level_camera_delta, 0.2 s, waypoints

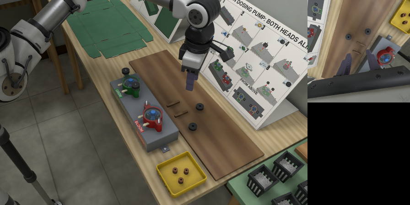R 115 544 590, -1 100 0, -39 0 -92, 40. Base. Camera 706, 0 73 68, 100 0 0

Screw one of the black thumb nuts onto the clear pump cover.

R532525517500464499500 B500500500
